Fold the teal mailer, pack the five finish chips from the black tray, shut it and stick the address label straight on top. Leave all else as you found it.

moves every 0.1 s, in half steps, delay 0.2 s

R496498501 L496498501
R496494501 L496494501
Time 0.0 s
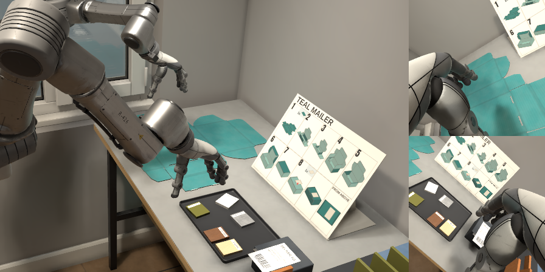C530 R510687517500600500579500561104t509490633i525612635m507613635r489613631e438582456 L487692647501600500421501439104t509510633i525388635m506387635r489387631e393643680

R496482501e507486503 L498484500e502488498
R498468500e508472501 L498468500e502472498
R498454498e507460503 L496454499e502460498
R496446499e499450510 L496446499e502454498
R496444501e499450510 L496446501e502454498
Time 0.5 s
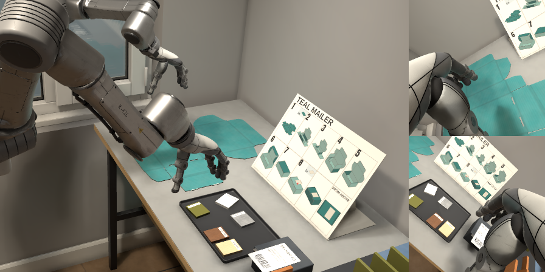C530 R510680517500600500579500561104t509490633i525612635m507613635r489613631e438577457 L487684647501600500421501439104t509510633i525388635m506387635r489387631e392637680

R496450501e503454508 L496450501e502456498
R496454501e505458503 L498454500e502458498
R498456498e506460501 L498456500e502460498
R496458501e508460501 L498458500e502462500
R496458501e508460501 L496458501e502460500
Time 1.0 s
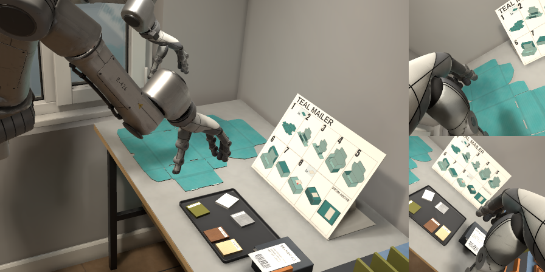C530 R510668517500600500579500561104t509490633i525612635m507613635r489613631e437564458 L487672647501600500421501439104t509510633i525388635m506387635r489387631e393625680

R496454501e507458503 L496456501e502458500
R496454501e507458503 L496454501e502458500
R496458499e510460501 L496458501e502462500
R496468499e517470492 L496468501e502466500
R498482500e515484494 L498484498
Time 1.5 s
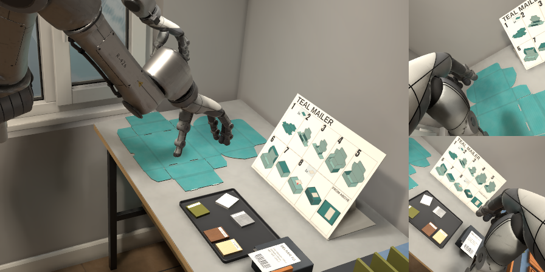C530 R510658517500600500579500561104t509490633i525612635m507613635r489613631e437553458 L487662648501600500421501439104t509510633i525388635m506387635r489387631e392614680

Re510496501
hold
R496496501
hold
hold
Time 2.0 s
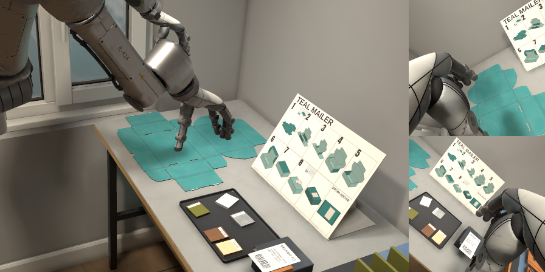C530 R510656517500600500579500561104t509490633i525612635m507613635r489613631e438551456 L487660647501600500421500439104t509510633i525388635m506387635r489387631e393611680

hold
L499500492495500497500
L503504481487498494500e498510502
L506508471478498489500e495510505
L506510461470496486500e491512507
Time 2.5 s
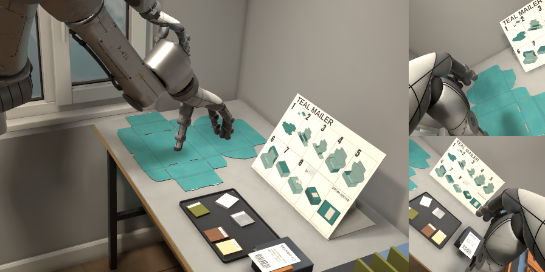C530 R510656517500600500579500561104t509490633i525612635m507613635r489613631e438551456 L487661645503600496421500439104t509510633i525388635m506387635r489387631e392612680

L507510449459494484500e489524510
L509506438449492481500e489526510
L510500428438490479500e484528512
L507490422430486478500e484532512
L505476419418482479500e478538515
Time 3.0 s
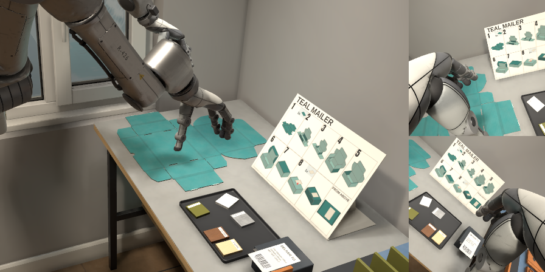C530 R510656517500600500579500561104t509490633i525612635m507613635r489613631e438551456 L492663626521586454424484437104t509510633i525388635m506387635r489387631e390617682

L503462421409478483500e474542518
L500448429399474486500e476544514
L498432444389472490500e468550517
L495418464380470493500e468548515
L493410491372470498500e464548515
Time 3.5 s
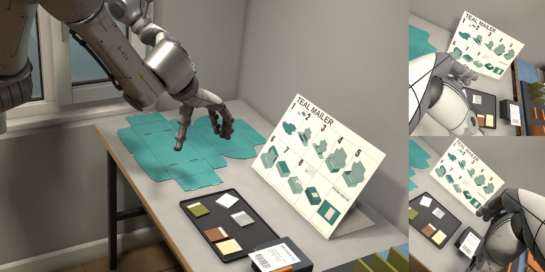C530 R510656517500600500579500561104t509490633i525612635m507613635r489613631e438551456 L494647606544519413433442453104t509510633i525388635m506387635r489387631e383626686

L493408523367468501500e462554514
L492410556361468504500e461556510
L488416583353468507500e463562507
L486422611344470508500e464572503
L480432628329474508500e467578499
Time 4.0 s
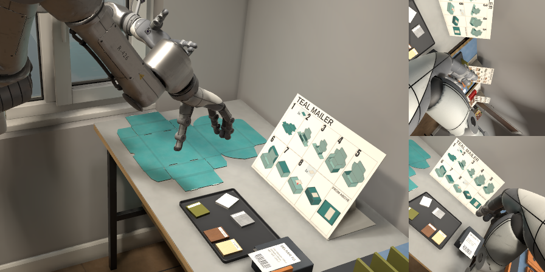C530 R510656517500600500579500561104t509490633i525612635m507613635r489613631e438551456 L494620620567435465441424528104t509510633i525388635m506387635r489387631e374635690

L479456647322476509500e473576494
L475498651319476508500e478574489
L472542643325474507500e482570486
L466582628335472507500e482566484
L458612605346468510500e480562485
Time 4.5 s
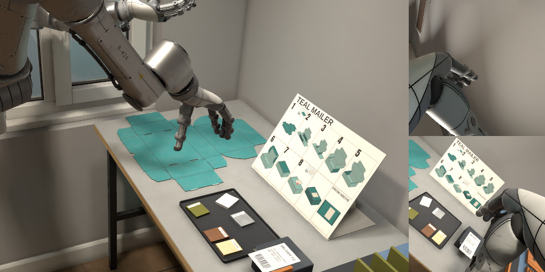C530 R510656517500600500579500561104t509490633i525612635m507613635r489613631e438551456 L489619662568479570432515571104t509510633i525388635m506387635r489387631e366652689

L449630578356462512500e481558482
L440640549371460516500e483552482
L434638522385458518500e484546484
L428630502398456521500e482540486
L425616486411458525500e486536486
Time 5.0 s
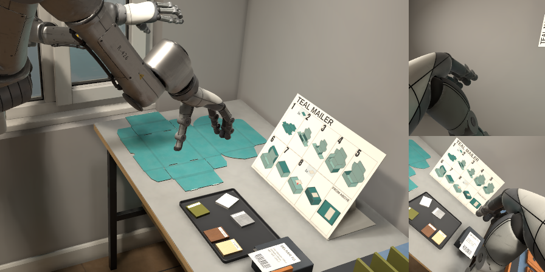C530 R510656517500600500579500561104t509490633i525612635m507613635r489613631e438551456 L476655677544566561415552505104t509510633i525388635m506387635r489387631e360666685

L426602476425462525500e488532486
L431586471439466525500e488526488
L435568471451468523500e490520489
L443552472461474522500e493516491
L452540477470480518500e495514493
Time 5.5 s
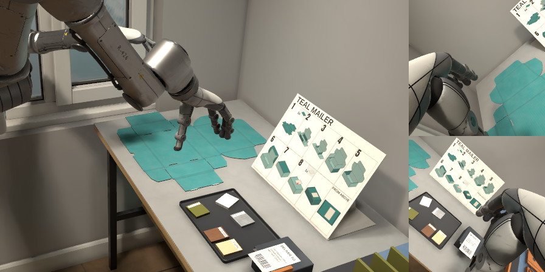C530 R510656517500600500579500561104t509490633i525612635m507613635r489613631e438551456 L455684669511599513416516448104t509510633i525388635m506387635r489387631e355674682

L463528483478486515500e497510496
L476516489487490510500e502504498
L489504495495496505500
L495500497
hold
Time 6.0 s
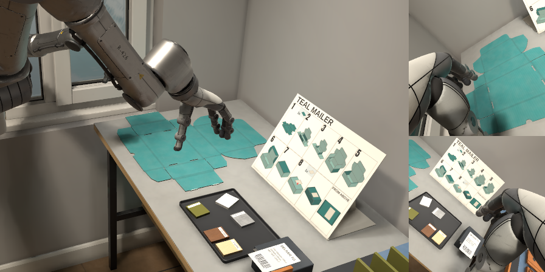C530 R510656517500600500579500561104t509490633i525612635m507613635r489613631e438551456 L448690665502600500421501439104t509510633i525388635m506387635r489387631e354676681

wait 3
L496498501
L496496501
hold
L496498501
hold
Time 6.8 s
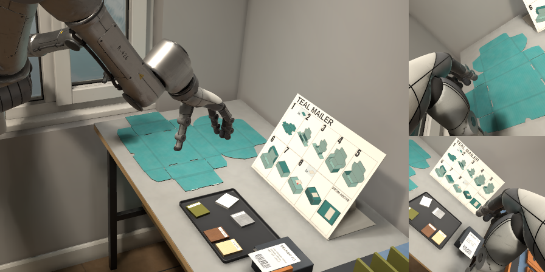C530 R510656517500600500579500561104t509490633i525612635m507613635r489613631e438551456 L448689665501600500421501439104t509510633i525388635m506387635r489387631e354676681

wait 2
R498498500
R500502502502500498500
R507506505
R511510507503500495500
R516514510503500493500
R518518516505500491500
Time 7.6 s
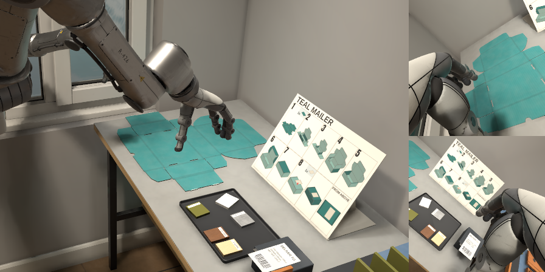C530 R512657518501600501579498561104t509490633i525612635m507613635r489613631e441554453 L448689665501600500421501439104t509510633i525388635m506387635r489387631e353676681

R523522519505500491500
R526524525507500491500e551572458
R526526529507500491500e555584458
R525530533507500491500e559596459
R523534537507502491500e562608465
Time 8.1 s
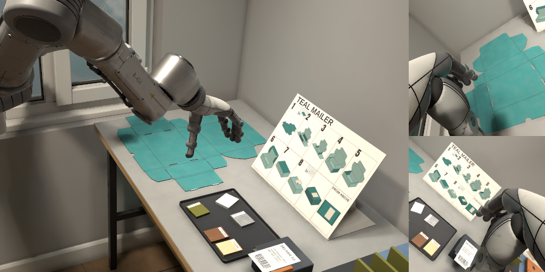C530 R518663523508600505579491561104t509490633i525612635m507613635r489613631e452570443 L448690665501600500421501439104t509510633i525388635m506387635r489387631e353676681

R523534545507504491500e562618469
R522534551507504491500
R518536554505504493500
R510536559505504495500
R503536564506504497500
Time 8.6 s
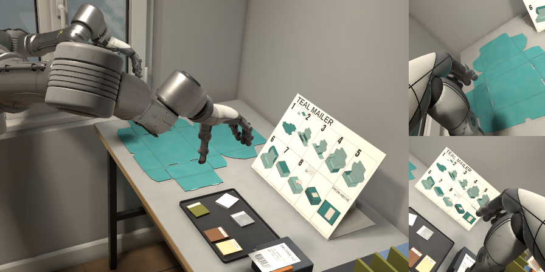C530 R526672535514598511579482558104t509490633i525612635m507613635r489613631e468600437 L448689665501600500421501439104t509510633i525388635m506387635r489387631e353676681

R498536569504504499500e553644535
R492534572502504502500e549646548
R486532573501504504500e543642561
R478526574499502504500e534636568
R472526573499500506500e527626579
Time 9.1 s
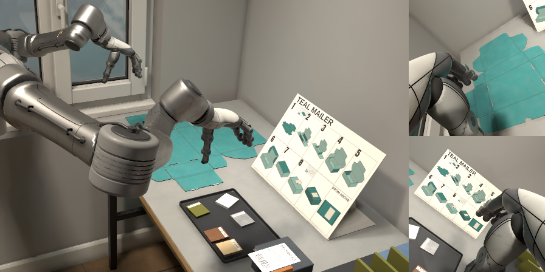C530 R526682552514598513582481554104t509490633i525612635m507613635r489613631e481636446 L448689665501600500421501439104t509510633i525388635m506387635r489387631e353676681

R468520571497500507500e520616584
R465518566495500507500e515604589
R464510562493498507500e509592592
R464506558493496507500e505580592
R465502553491494505500e503566589
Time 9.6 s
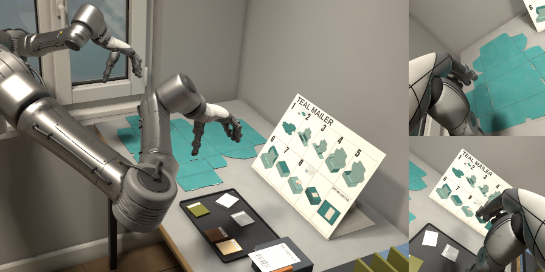C530 R519689571508599511583488554104t509490633i525612635m507613635r489613631e485665467 L448690665501600500421501439104t509510633i525388635m506387635r489387631e353676681

R468500545491494505500e500554585
R471494538491494505500e497544577
R472494530492494503500e495534567
R475494526494496503500e497524553
R480496517494498503500e498518543 L498498498
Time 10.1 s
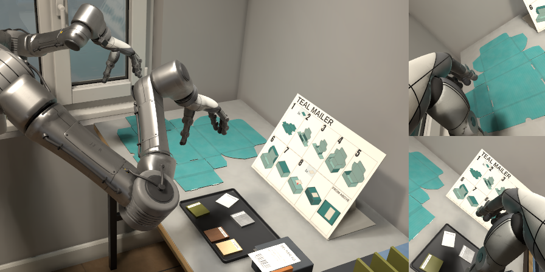C530 R510689584501600503580497560104t509490633i525612635m507613635r489613631e485679487 L448689665501600500421501439104t509510633i525388635m506387635r489387631e353676681

R487496510496498501500e498512531
R493498505498498500500e498506516
hold
hold
hold
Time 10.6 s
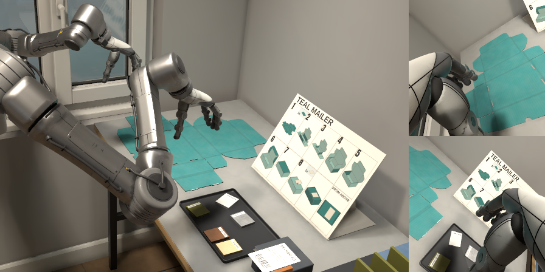C530 R508689586500600500579500561104t509490633i525612635m507613635r489613631e484682493 L448689665501600500421501439104t509510633i525388635m506387635r489387631e353676681

hold
hold
R498496498
R496496499
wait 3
R498518498t500503501i500497501m500497500r500497500 L498520498t500497501i500503501m500503500r500503500
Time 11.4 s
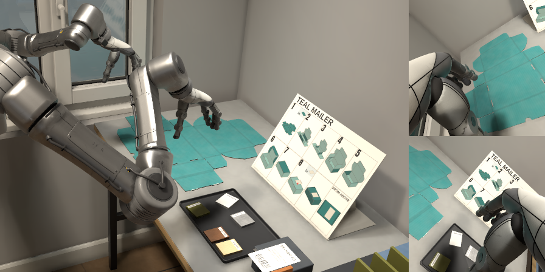C530 R507688586500600500579500561104t509490633i525612635m507613635r489613631e484682493 L448689665501600500421501439104t509510633i525388635m506387635r489387631e353676681

R498540498t501505501i500495501m500495500r500495500 L498542498t501495501i500505501m500505500r500505500
R498550498m500495500r500495500 L496552499m500505500r500505500
R498550500t501504500i500496500m500494500r500494500 L496550501t501495500i500504500m500506500r500506500
R500550500t501506499i500495499m500495500r500495500 L496548501t501494499i500505499m500505500r500505500
R500550498t501508500i500492500m500494500r500494500 L498548500t501492500i500508500m500506500r500506500
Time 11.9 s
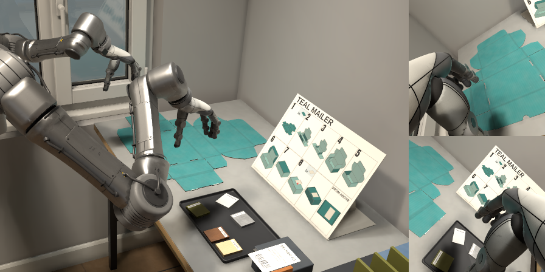C530 R508699586500600500579500561094t510496634i525606636m506606635r489606631e480686491 L448700665501600500420501439093t510503634i525394636m506394635r489394631e350681679

R498548498t502510500i500491500m500493500r500493500 L498550500t502491500i500509500m500507500r500507500
R498548500t501505500i500490500m500491500r500491500 L498548500t501495500i500510500m500509500r500509500
R496548501t501506500i500490500m500489500r500489500 L498548500t501494500i500510500m500511500r500511500
R496550501t501505500i500491500m500489500r500489500 L498550500t501495500i500509500m500511500r500511500
R498548500t501507500i500496500m500489500r500490500 L498550498t501493500i500504500m500511500r500510500e488514490
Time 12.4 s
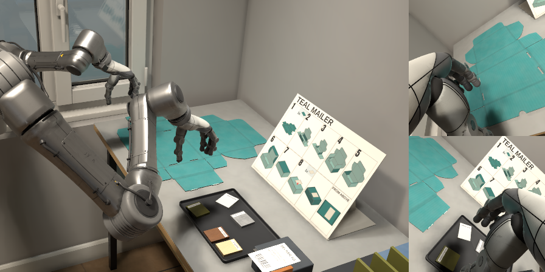C530 R507713586500600500579500561069t511507634i525591636m506593635r489593631e475691488 L448714665501600500421501439069t511493634i525409636m506407635r489407631e346686675

R500548500t501509500i500495500m500495500r500495500 L498550498t501491500i500505500m500505500r500505500
R498548498t502510500i500495500m500495500r500495500 L498550498t502490500i500505500m500505500r500505500
R498546498t502510500m500495500r500495500 L498546498t502490500m500505500r500505500
R498528498t501503500i500495500m500495500r500495500 L498528498t501497500i500505500r500505500
Rt500503500i500495500m500496500r500496500 Lt500497500i500505500m500504500r500504500
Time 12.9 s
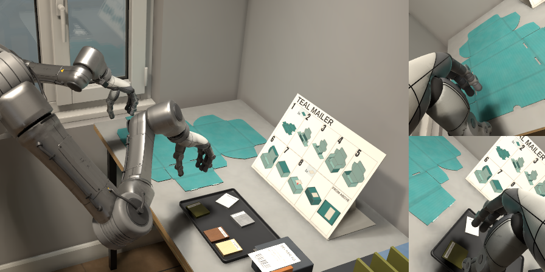C530 R508725586500600500579500561046t514520634i525583636m506582635r489583631e470696486 L448727665501600500421501439046t514480634i525416636m506418635r489417631e342691672

R498498500t500502500m500499500 Li500503500m500501500
Rt501509499i500494499m500497500 Lt501491499i500505499m500503500
Rt500501500i500500499m500499500 L498498500t500499500i500501500m500501500
Ri500501500
Rm500501500 Le504514485
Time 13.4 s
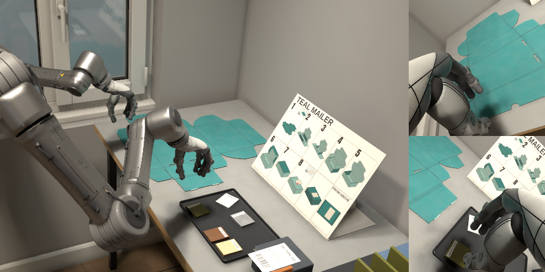C530 R508726587500600500579500561037t514525634i525578635m506578635r489580631e469696486 L448727665501600500421501439037t514475634i525422635m506421635r489420631e342691671

Le506544455
Le510566428
L498498498e514570415
Le521564410
Le527558405
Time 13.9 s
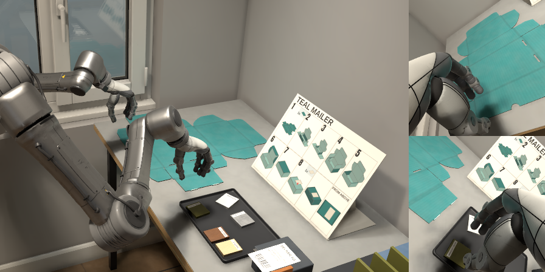C530 R508726587500600500579500561041t514522634i525579636m506579635r489580631e470696486 L448727665501600499420501439040t514478634i525421636m506421635r489420631e343703659

Le533550402
Le535540406
Le527524436
hold
hold
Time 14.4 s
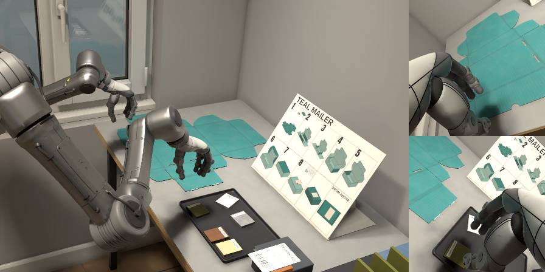C530 R508726587500600500579500561041t514522634i525579636m506579635r489580631e470696486 L448727665501600499420501439040t514478634i525421636m506421635r489420631e349714636

hold
B503503500
B510511500
B521522499
B530532499
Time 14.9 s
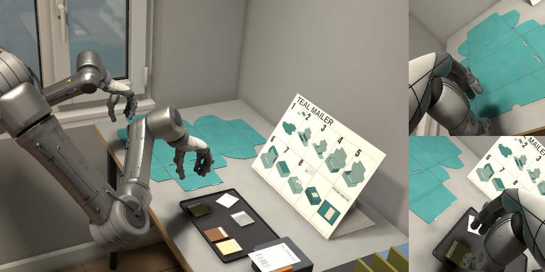C530 R508725588500600500579500561041t514522634i525579636m506579635r489580631e470696489 L448726667501600500421501439040t514478634i525421636m506421635r489420631e350714638

B537539499
B541544500
B542545499
B539542499
B534536499
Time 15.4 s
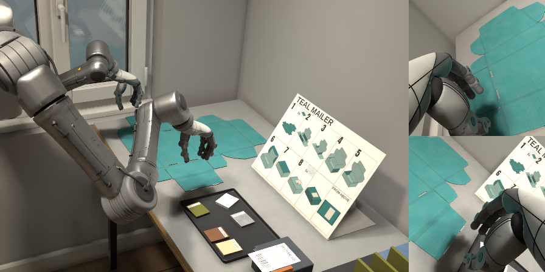C530 R511726617500600500579500561041t514522634i525579636m506579635r489580631e472696516 L451727696501600500420501439040t514478634i525421636m506421635r489420631e353714666

B526528500
B516517500
hold
hold
hold
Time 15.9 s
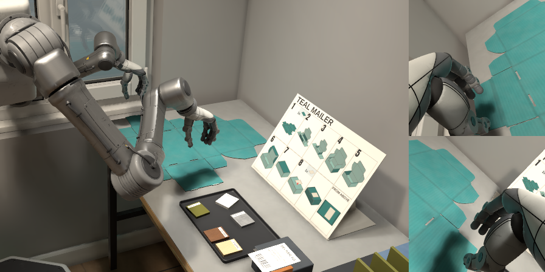C530 R512726634500600499580500561041t514522634i525579636m506579635r489580631e474696532 L453727713501600499420501440040t514478634i525421636m506421635r489420631e355715682

hold
hold
R499500504
hold
hold
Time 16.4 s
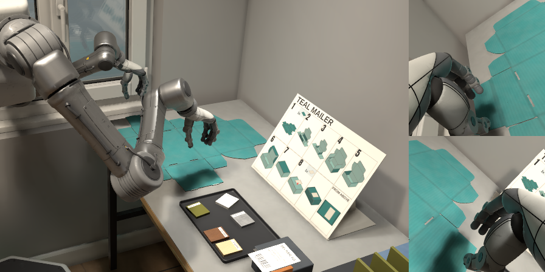C530 R513726633500600500579500561041t514522634i525579636m506579635r489580631e474696533 L453727712501600500420501440040t514478634i525421636m506421635r489420631e355714682

hold
hold
R524522513488502500500 L537524531503504510500
R548546523478504499500 L576548564507508521500
R563560531474506500500 L596560581510510525500
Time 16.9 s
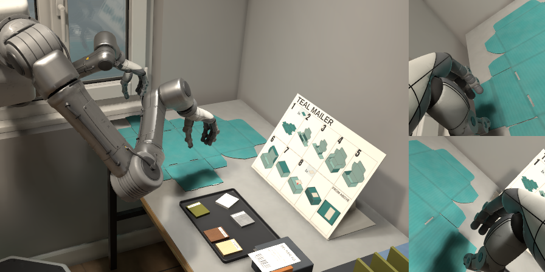C530 R516729633500600495580503560041t514522634i525579636m506579635r489580631e475696535 L458730715496600501419498441040t514478634i525421636m506421635r489420631e357713684

R563560531474506500500 L594558579510510525500
R561556528474506500500 L589554574509510523500
R556550524474506500500 L583548569511510521500
R535530515484504498500 L553528543508508513500
R511510505 L518506516
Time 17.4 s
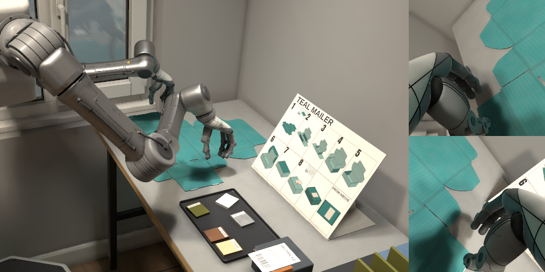C530 R532744640498596471583518553041t514522634i525579636m506579635r489580631e481692556 L480745735473596510417482448040t514478634i525421636m506421635r489420631e385697694

hold
hold
L498498500
hold
R501500504
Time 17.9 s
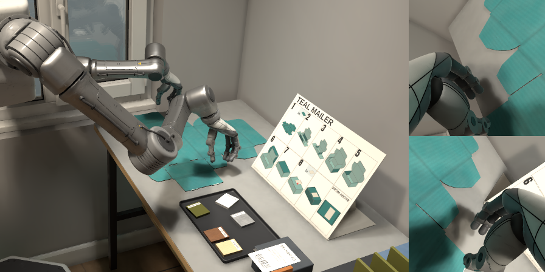C530 R532744640499596470583518553041t514522634i525579636m506579635r489580631e481692558 L481745736474596511416483448040t514478634i525421636m506421635r489420631e389694694

R501500504
hold
hold
hold
R498498498
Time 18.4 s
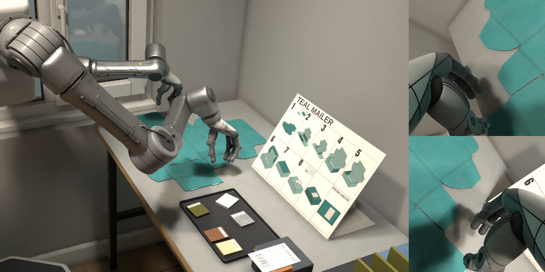C530 R533745641499596470583517553041t514522634i525579636m506579635r489580631e481692558 L481745736474596511416483448040t514478634i525421636m506421635r489420631e389694694

R496518499 L498518498
R494550501 L499552494
R488564502 L499566490
R484548502 L496548486
R474522500e490508501 L487524478
R461506494e492508489 L475508467
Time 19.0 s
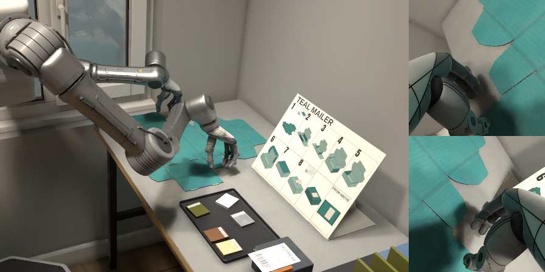C530 R531756641498595470583518553041t514522634i525579636m506579635r489580631e478695560 L481756735473596511416482448040t514478634i525421636m506421635r489420631e389696691

R449506481i501500500 L464504459e462524501
R447506469 L458504458e451522513
R446506463 L452504458i501500500e451522509
R446506459 L449506457
R445504457 L451506454e458532478
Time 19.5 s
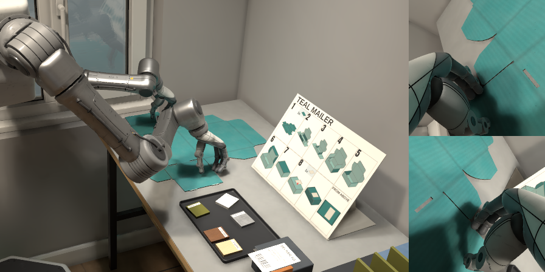C530 R520756636500596471583516553041t514522634i524579635m506579635r489580631e474699552 L473757725475596512416485448041t514478634i524420636m506421635r489420631e378702692

R447506457 L449506457e460532471
R448506459i501499500 L450506459i502502499
R448506459 L450504461
R446506459 L448504461i502502500
R446504459i502501501 L448504461
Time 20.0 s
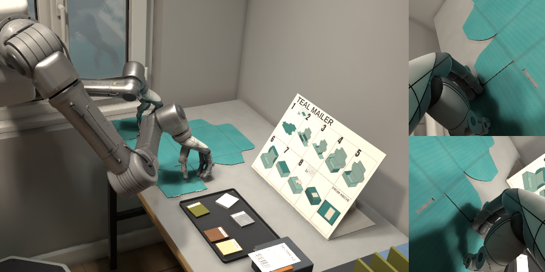C530 R507756626500596472584516553040t514522634i524578635m506579635r489580631e468703540 L461757715475596512416485448041t514478634i525420635m506421635r489420631e365710686

R446504459 L448504459i501502500
R446506459e478506463 L448504459i501502500
R463492467498496502500t500498500i502502500m500501500r500502500e493496467 L456490464498500502500t500501500i501500500m500498500r500499500
R495466479501490504500i502502500 L474466471498500500500
R527452488505478505500t499497500i501504500m500503500r500503500 L478458461497502496500t499504500i501496500m500496500r500496500
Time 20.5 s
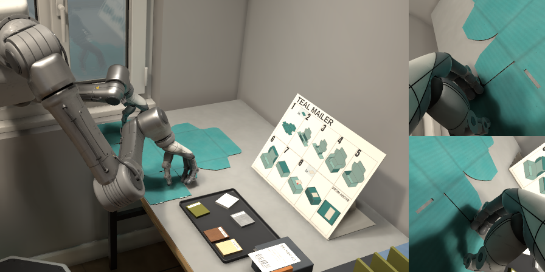C530 R496756617500596472583516553041t514522634i525579636m506579635r489580631e462704529 L449757707475596511416484448040t514478634i525421635m506421635r489420631e354715681

R545460490511464505500t499494500i499506500m500506500r500506500 L463472428495504493500t499506500i499493500m500494500r500494500e460514471
R549472487515454504500t500498500i498502500m500503500r500502500 L447490400494504489500t500503500i499496500m500497500r500497500e439520452
R551476487519450505500t499496500i499504500m500505500r500504500 L442496389494502489500t499504500i499495500m500496500r500496500e431522441
R553478488519450505500t500499500i499501500m500501500r500501500 L442498389494502489500t500502500i499498500m500499500r500498500
R555480490519450505500t499495500i500505500m500504500r500505500 L442500391494504489500t499505500i500495500m500495500r500495500
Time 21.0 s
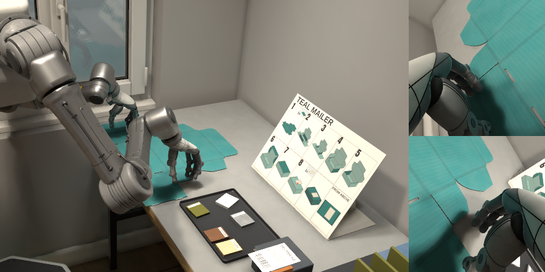C530 R505747614504598481560512579051t513517634i525584636m506585635r489585631e472692516 L439751686483598509414490450051t513483634i525415635m506415635r489415631e341719672

R555480490519450505500t500498500i500502500m500501500r500502500 L444500393494504487500t500502500i500498500m500498500r500498500
R555478490521450505500t499495500i500505500m500505500r500505500 L444502391494502487500t499505500i500496500m500495500r500496500
R555478488521450505500t500498500i500501500m500502500r500501500 L444502389494502487500t500502500i500499500m500499500r500498500e426498436
R555478486519452505500t499495500i500504500m500505500r500505500 L444500389494504489500t499505500i500495500m500495500r500495500e427492442
R559478486517452506500t500498500i500502500m500502500r500502500e551418519 L442500391494504489500t500502500i500498500m500498500r500498500e427486442
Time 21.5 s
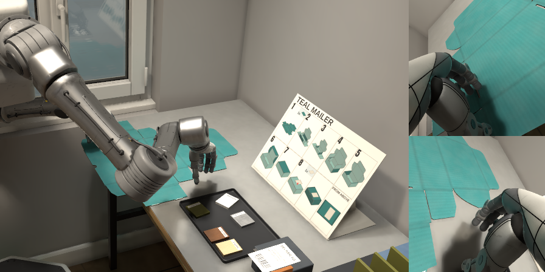C530 R518743612504600498523501597061t512513634i525589636m506589635r489590631e484670508 L426751660494600505412497452061t512488634i525411635m506410635r489410631e321721654

R559478488517452506500t499495500i500505500m500505500r500505500e533464530 L444500393494502487500t499505500i500495500m500495500r500495500e427482440
R542478494517462504500t499493500i500507500m500507500r500507500e516498528 L455500413494502489500t499506500i500493500m500494500r500493500
R516484500510480503500t498491500i500510500m500510500r500510500e507506517 L475500455t498509500i500490500m500491500r500490500
Rt498490500i500511500m500511500r500511500 Lt498511500i500489500m500489500r500490500
R498498502t498489500i500511500m500511500r500510500 Lt498511500i500489500m500489500r500490500
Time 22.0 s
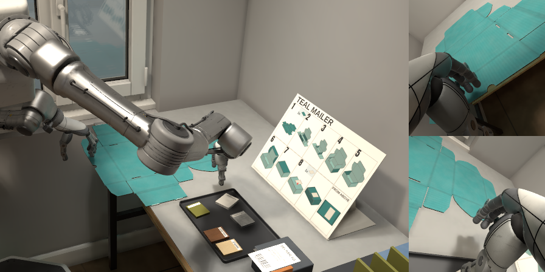C530 R531738609499599514485486598075t511506634i525596636m506597635r489597631e492660513 L414751635504600502411505454075t511494634i525403635m506404635r489402631e306718642

Rt498489499m500511500r500509500 Lt498511499i500490500m500489500r500491500
Ri500504500r500507500 Lr500492500
Ri500503499
R496496499 Lr500498500
R494496499
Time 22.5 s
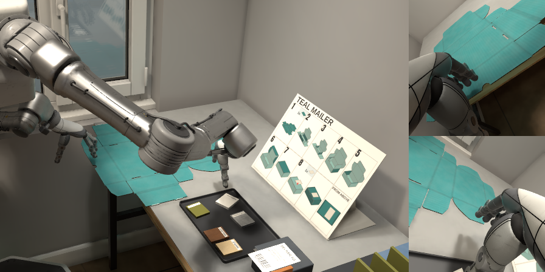C530 R532738610498599514484486598104t509490633i525611635m506612636r489612632e492660513 L414751635504600501411504455104t509510633i525388635m507388636r489387632e306718642

hold
hold
hold
Lt500498501i500498499
Lt502484504i500490496m500493499r500498499
Lt509445503i502473485m499476495r498488496
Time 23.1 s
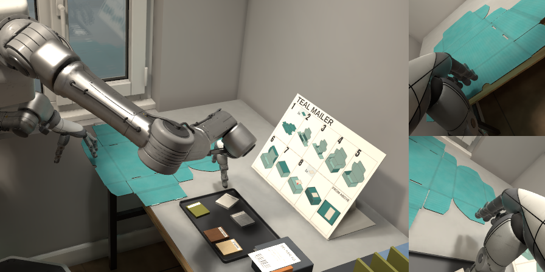C530 R531738610498599514484486598104t509490633i525608636m506613636r489613632e492660513 L414751635504600501411504455104t509510633i525388635m507388635r489387632e306718642

Lt516412488i503466477m499459485r496477490
Lt518408469i503470476m498462482r494466480
Lt514433464m499476485r494469478
Li501492492m499487488
Lt503489489i501497496m500492492
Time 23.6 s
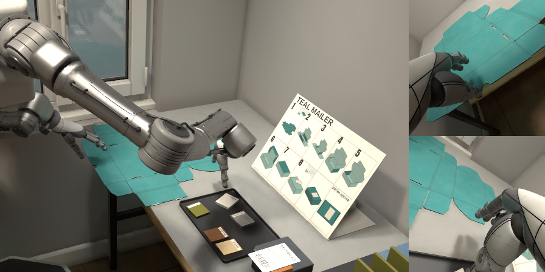C530 R531738610498599514484486598104t509490633i525608636m506613636r489613632e492660513 L414751635504600501411504455047t527409614i528348608m505342618r483352613e306718642

Lt501497496
Rt500502501i500506498 Lt500499499
Rt502517504i501513495m500507499r500502499
Rt509557503i502529485m500524495r498513496
Rt516590486i503536478m499541485r496522491
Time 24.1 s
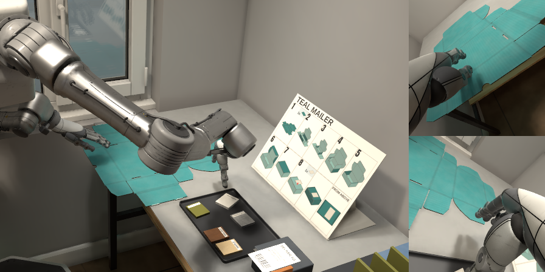C530 R531738610498599514484486598101t510499635i525614634m506617635r489614631e492660513 L414751635504600501411504455040t530396602i529345604m505335610r481344606e306718642

Rt518592468i503533476m498537482r494531483
Ri502523480m498527481r494531478
hold
Rm500508493r498510490
Rt501505495i501503496
